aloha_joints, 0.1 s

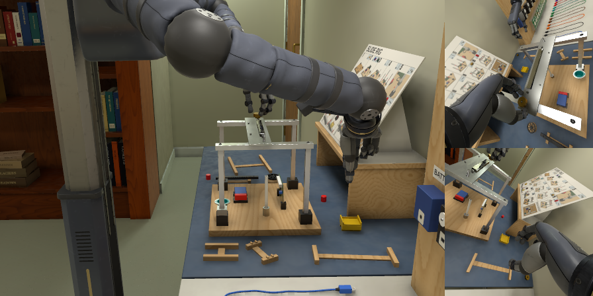R joints 51 57 -73 81 117 -48 -72, 529 -261 1035, 4 13 -99, 31 94 14, 44, tips 15 18 124, 24 76 125, 6 76 125, -10 40 66, -21 39 60. L joints 70 56 -105 134 32 -49 50, 366 109 1085, -1 0 -100, -69 73 1, 31, tips 15 -23 125, 24 -70 125, 6 -70 125, -10 -40 66, -22 -39 59. Torso joints 936. Base. Camera 251 -1112 1362, 1 95 -30, 100 -2 -2
[1.228, 0.982, -1.830, 2.346, 0.556, -0.858, 0.877, 0.33, 0.015, -0.023, 0.125, 0.024, -0.070, 0.125, 0.006, -0.070, 0.125, -0.010, -0.040, 0.066, -0.022, -0.039, 0.059, 0.895, 0.989, -1.266, 1.408, 2.043, -0.834, -1.263, 0.45, 0.015, 0.018, 0.124, 0.024, 0.076, 0.125, 0.006, 0.076, 0.125, -0.010, 0.040, 0.066, -0.021, 0.039, 0.060, 0.936, 0.000, 0.000, 0.000]

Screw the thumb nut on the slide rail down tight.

[1.088, 0.883, -1.735, 2.411, 0.335, -1.257, 1.332, 0.33, 0.015, -0.023, 0.125, 0.024, -0.069, 0.125, 0.006, -0.070, 0.125, -0.010, -0.040, 0.066, -0.022, -0.039, 0.059, 0.898, 0.991, -1.266, 1.411, 2.041, -0.836, -1.259, 0.46, 0.015, 0.017, 0.124, 0.024, 0.076, 0.125, 0.006, 0.076, 0.125, -0.010, 0.040, 0.066, -0.021, 0.039, 0.060, 0.933, 0.000, 0.000, 0.000]
